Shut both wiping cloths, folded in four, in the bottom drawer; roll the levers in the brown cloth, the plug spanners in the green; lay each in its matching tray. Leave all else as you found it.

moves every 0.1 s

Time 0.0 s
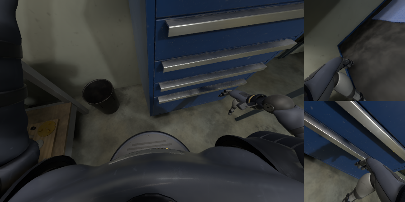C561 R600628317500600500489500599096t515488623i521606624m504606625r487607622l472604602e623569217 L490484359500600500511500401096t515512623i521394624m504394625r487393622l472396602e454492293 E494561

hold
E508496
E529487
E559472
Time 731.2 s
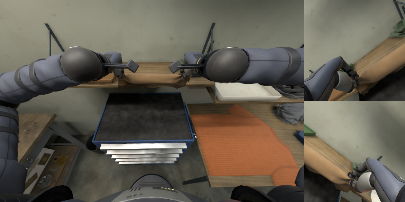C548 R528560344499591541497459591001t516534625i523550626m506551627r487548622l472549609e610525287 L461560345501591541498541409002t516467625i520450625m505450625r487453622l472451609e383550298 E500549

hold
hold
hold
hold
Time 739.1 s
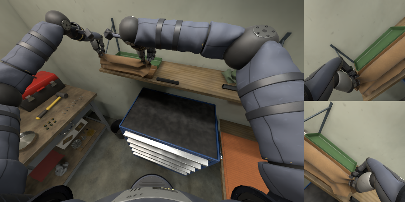C548 R485561379507597524527475593000t516534625i523550626m502549626r487547622l472549609e551523314 L423562402500597526462524411001t516467625i520450625m505451625r487453622l472451609e385550300 E500549

R507508515497500501500 L505506514497499502500
R507508515497500501500 L505507513497500501500
R507507514497500501500 L505507513497500501500
R506507514498500501500 L505508514498499501500
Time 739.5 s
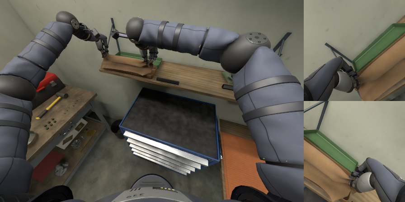C548 R488565385506598519527480594000t516534625i523550626m502549626r487547622l472549609e551527315 L425565408499598522462520410001t516467625i520450625m505451625r487453622l472451609e393548305 E500549

R505508514498500501500 L505508514499499501500
R505509514498500501500 L505509513499500502500
R506510512498500501500 L505509512498500502500
R506511509 L504510510
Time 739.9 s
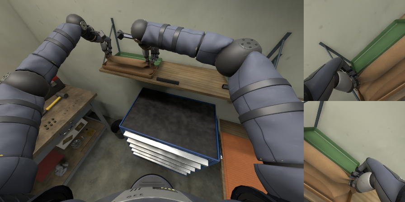C548 R490569391504599516527484595000t516534625i523550626m502549626r487547622l472549609e550530316 L427569414497598518462516409001t516467625i520450625m505451625r487453622l472451609e401548310 E500549

R505510507e499503501 L503510507
R503508505 L502508505
R501506502 L500505503501500500500
hold
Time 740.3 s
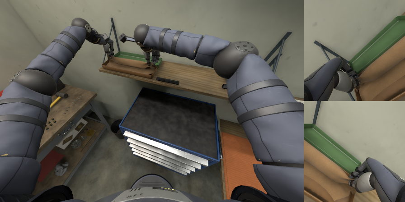C548 R491573394504599515527484595000t516534625i523550626m502549626r487547622l472549609e550532316 L428573417497598518462516409001t516467625i520450625m505451625r487453622l472451609e404549311 E500549

R501501499
hold
hold
hold
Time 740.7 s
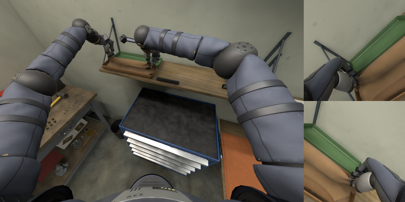C548 R491574394504599516527484595000t516534625i523550626m502549626r487547622l472549609e550532316 L428573417497598518462516409001t516467625i520450625m505451625r487453622l472451609e404549312 E500549

hold
hold
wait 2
R500501498500500499500 L500501498e497499498
R500503498501500499500 L501503498501500499500e494501497
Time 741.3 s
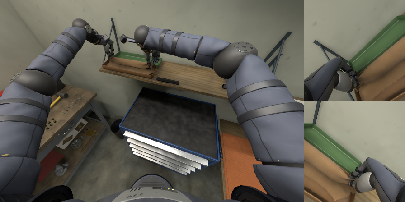C548 R491574394504599516527484595000t516534625i523550626m502549626r487547622l472549609e550532316 L428573417497598518462516409001t516467625i520450625m505451625r487453622l472451609e404548311 E500549

R499505497 L501504497
R498506496502500499500 L499505495502500499500
R498506495503500499500 L499505494503500499500
R498504494503500499500 L498504494503500499500
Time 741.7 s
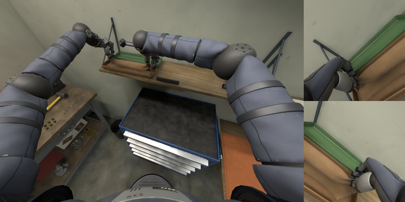C548 R491576393505598519527481594000t516534625i523550626m502549626r487547622l472549609e550533316 L428576416498598521462519409001t516467625i520450625m505451625r487453622l472451609e399551309 E500549

R499502493503500499500 L498502493503500499500
R498502493503500499500 L498502492503500499500
R498501492 L498502491502501499500
R497501490501500500500 L497501490501501499500
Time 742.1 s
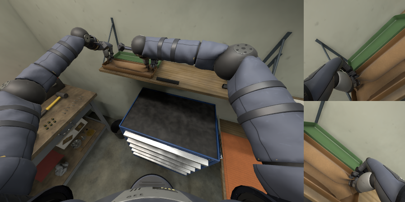C548 R490577391507597522527477593000t516534625i523550626m502549626r487547622l472549609e551533316 L428577413499597525462523410001t516467625i520450625m505451625r487453622l472451609e394554306 E500549

R497500491 L497501491
R497500491 L497501492
R499499493 L498500493
R500499495 L498499495
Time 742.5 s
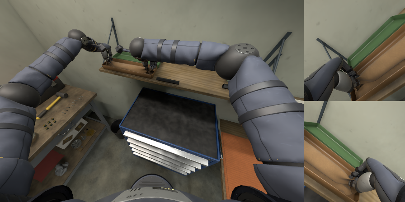C548 R488578387507597523527476593000t516534625i523550626m502549626r487547622l472549609e552533316 L426578410500597526462524411001t516467625i520450625m505451625r487453622l472451609e390555304 E500549

R500499497
hold
hold
hold
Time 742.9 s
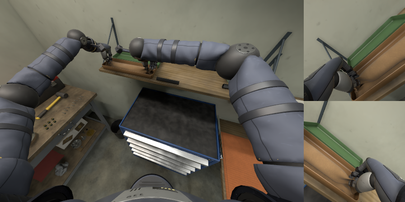C548 R488578387507597523527476593000t516534625i523550626m502549626r487547622l472549609e552533316 L426577409500597525462524411001t516467625i520450625m505451625r487453622l472451609e390555303 E500549

L500499499
hold
hold
hold
